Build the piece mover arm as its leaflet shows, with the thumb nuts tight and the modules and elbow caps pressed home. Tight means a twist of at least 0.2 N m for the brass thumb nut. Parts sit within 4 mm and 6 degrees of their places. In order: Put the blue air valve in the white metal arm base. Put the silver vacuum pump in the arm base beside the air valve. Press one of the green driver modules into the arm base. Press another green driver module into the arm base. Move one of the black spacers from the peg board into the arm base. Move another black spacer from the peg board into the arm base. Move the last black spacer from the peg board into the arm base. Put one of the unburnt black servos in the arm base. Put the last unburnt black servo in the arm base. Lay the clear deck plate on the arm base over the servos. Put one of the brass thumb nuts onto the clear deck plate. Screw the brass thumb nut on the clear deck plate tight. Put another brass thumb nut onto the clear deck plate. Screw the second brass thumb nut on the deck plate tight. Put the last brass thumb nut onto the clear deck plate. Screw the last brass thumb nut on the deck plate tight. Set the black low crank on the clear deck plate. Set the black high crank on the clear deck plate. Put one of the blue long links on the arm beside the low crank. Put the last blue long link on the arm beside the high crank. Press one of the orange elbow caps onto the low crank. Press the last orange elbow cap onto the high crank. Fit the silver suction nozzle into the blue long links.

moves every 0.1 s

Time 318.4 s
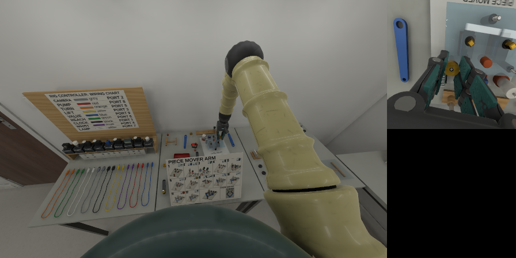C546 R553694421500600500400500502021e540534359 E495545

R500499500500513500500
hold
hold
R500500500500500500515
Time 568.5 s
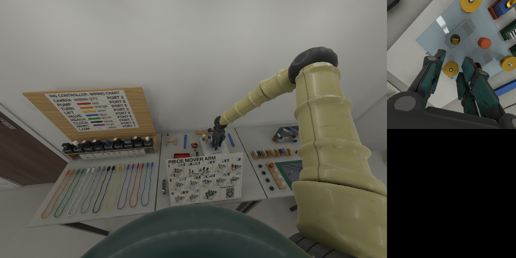C546 R543695399500600500572500570031e594537355 E495545

R500500499500448500500e523514496
R500500499500448500500
R500500500500460500500e515510497
R499500500500481500500
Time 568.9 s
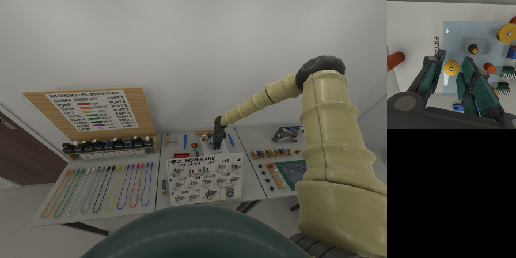C546 R543695399500600500504500600031e603543354 E495545

hold
hold
R500499500500500500486
hold
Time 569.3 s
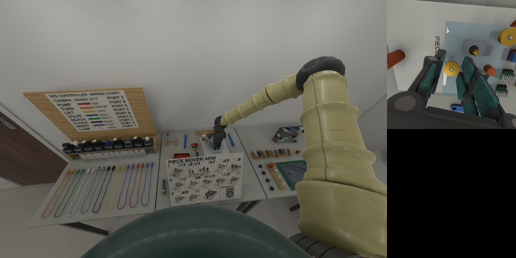C546 R543695399500600500503500600030e603543354 E495545

hold
hold
hold
R500500500501501500493
hold
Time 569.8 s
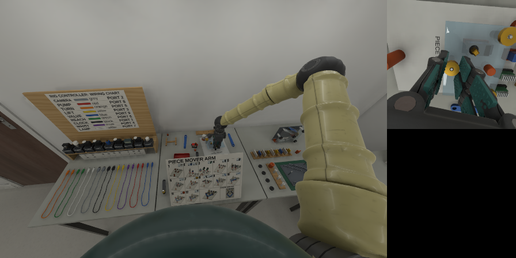C546 R543695399500600500503500600022e603543354 E495545

R500500500500500500504
hold
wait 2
R499500500500522500500
R500500500500544500500e485490503
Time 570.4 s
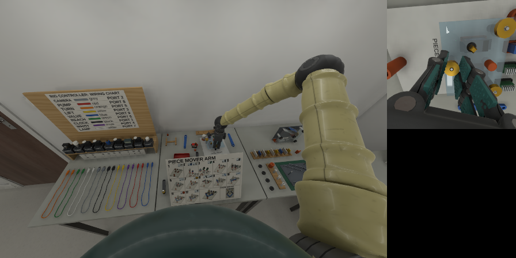C546 R543695399500600500517500599022e601542354 E495545

R500500500500552500500e482489504
R500500500500552499500e479488504
R500500501500552499500
R499500501500552500500
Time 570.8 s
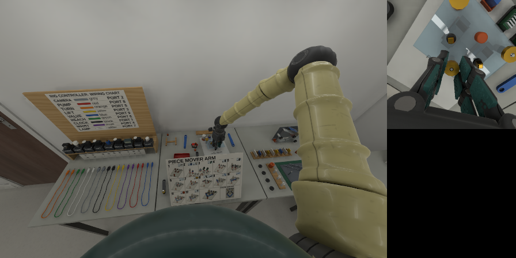C546 R543695399500600500587500549022e593537355 E495545

R499500501500553499500e472486504
R500500500500552499500
R500500500500552499500
R500499500500552499500
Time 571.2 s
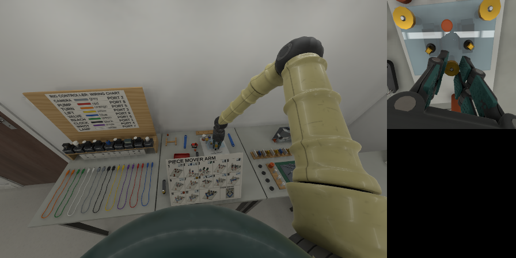C546 R543695399500600500596500471022e581531357 E495545

R500499500500552499500e468489502
R500499500500551499500
R500499500500551499500
R500499500500549499500
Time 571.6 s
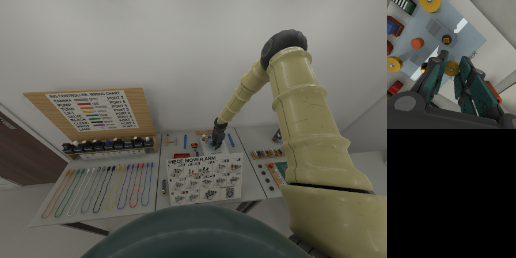C546 R543695399500600500555500417022e567527357 E495545

R500499500500530499500
R500499500500510499500
hold
hold
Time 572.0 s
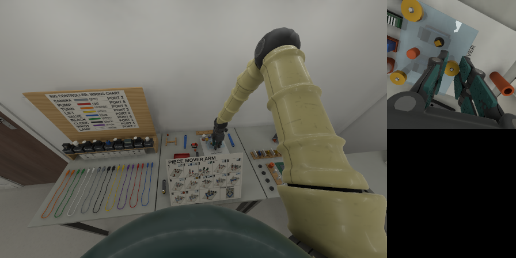C546 R543695399500600500531500405022e562526357 E495545

R501499500500500500515
R501499500500500500509
R500499500
hold
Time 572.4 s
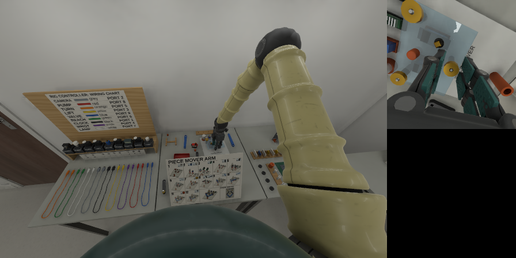C546 R543695399500600500530500405031e562526357 E495545

R499500499500487500500e510502500
R500500500500466500500
R501500500500453500500
R500500500500449500500e530509499
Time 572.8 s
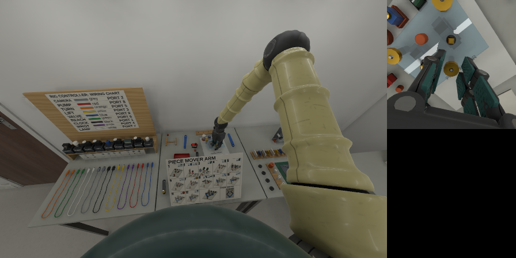C546 R543695399500600500568500427031e569528357 E495545

R499500500500448500500
R500500500500449500500e532511498
R500500500500449500500
R500500500500448500500e531513497
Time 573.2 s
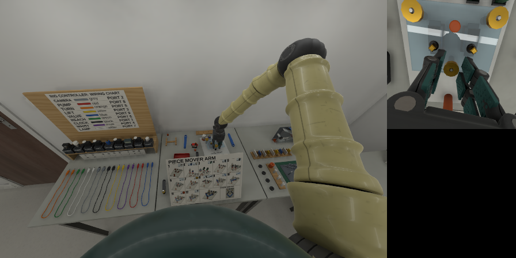C546 R543695399500600500600500507031e583532356 E495545

R499500499500448500500
R500500499500448500500e528514496
R500500500500449500500
R500500500500449500500e524514496
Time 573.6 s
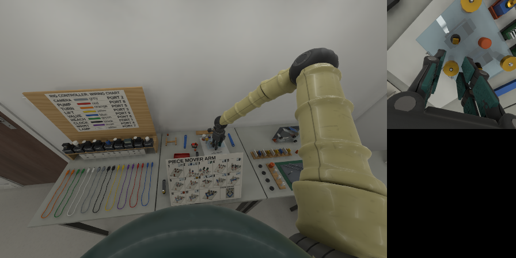C546 R543695399500600500565500576031e595538355 E495545

R499500499500448500500
R499499500500448500500e520512496
R499499500500461500500
R500500499500482500500
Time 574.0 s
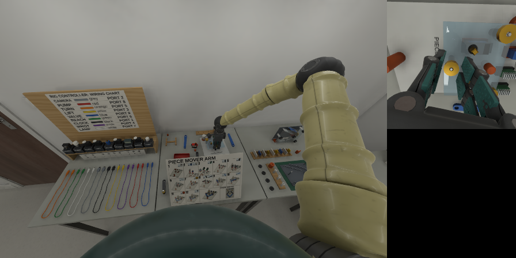C546 R543695399500600500505500600031e603544354 E495545

hold
hold
R500500500500500501486
R500500500
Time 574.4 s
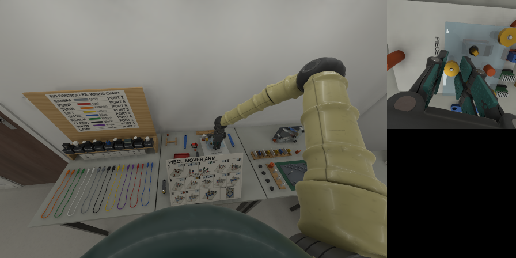C546 R543695399499600500503500600023e604544354 E495545

hold
hold
hold
R500500500500500499492
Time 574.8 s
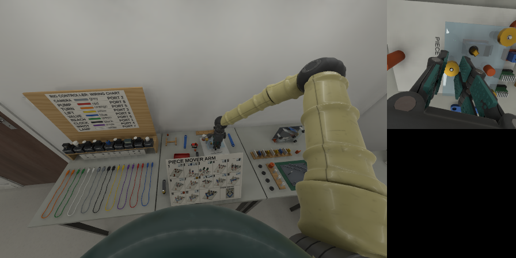C546 R543695399499600500503500600022e604544353 E495545

hold
hold
R500500500500522500500
R500500500500545500500e486490503
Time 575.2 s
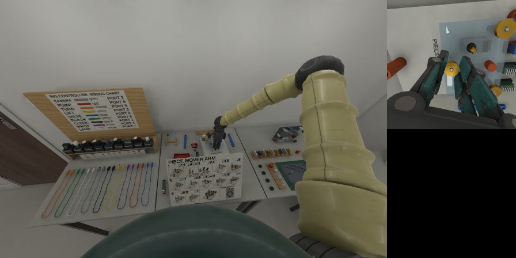C546 R543695399500600500526500597022e602543354 E495545

R499500500500552500500
R499499500500552499500e479487504
R499499500500552499500
R500499500500552500500
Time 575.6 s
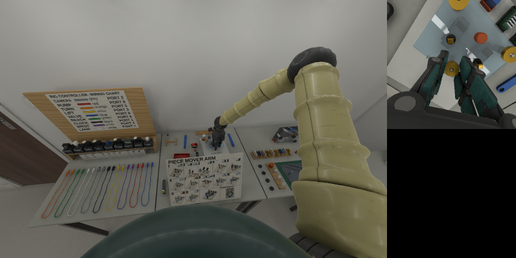C546 R543695399500600500582500557022e593537355 E495545

R500499500500552500500e474487503
R500499500500552499500
R500499500500552499500e471488503
R500499500500552500500
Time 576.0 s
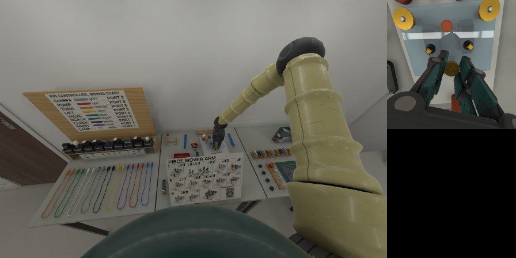C546 R543695399500600500596500471022e582532356 E495545

R500499500500552500500
R500499500499552499500
R500499500499551499500
R500499500500548499500e473493501
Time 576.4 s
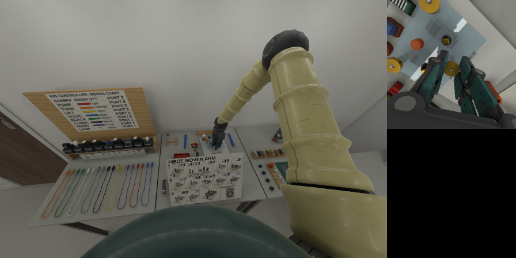C546 R543695399500600500547500412022e569528357 E495545

R500499500500529499500
R500499500500510499500
hold
hold
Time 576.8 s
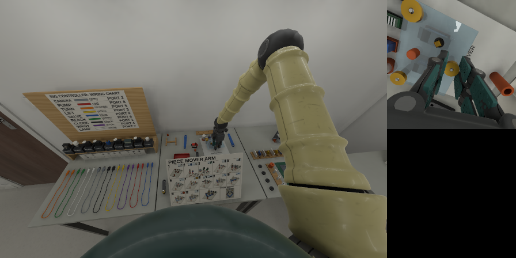C546 R543695399500600500531500405022e565527357 E495545

R500499500500500500514
R500499500500500500509
hold
hold
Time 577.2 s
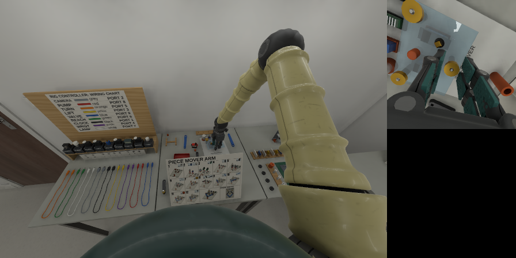C546 R543695399500600500531500405031e565527357 E495545

R499500499500496499500
R499500499500477499500
R499500500500458500500
R500500500500450500500e532508499
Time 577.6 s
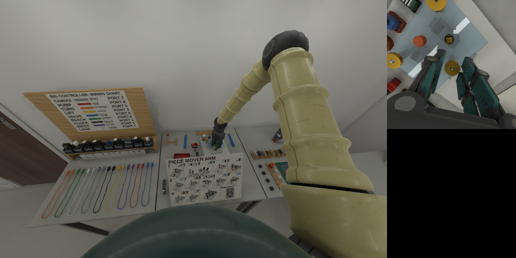C546 R543695399500600500561500420031e569528357 E495545

R501500499500449500500
R500500500500448500500
R499499500500448500500
R500499500500448500500e532513497
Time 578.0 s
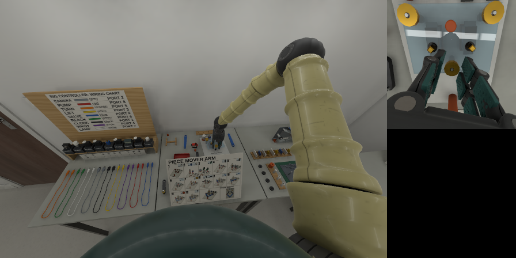C546 R543695399501600500600499498031e582532356 E495545

R500500500500449500500
R501501500500449500500e529515496
R500500500500448500500
R499499500500448500500e525514496
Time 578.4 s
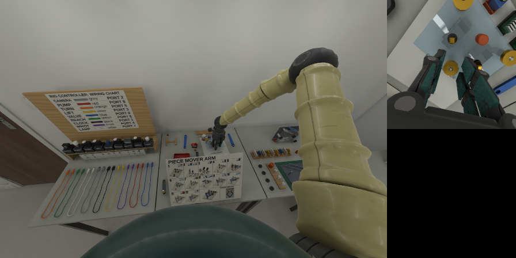C546 R543695399500600500572499570031e595538355 E495545

R499499500500449500500
R500501500500448500500e520514496
R500501500500451500500
R500500499500470500500
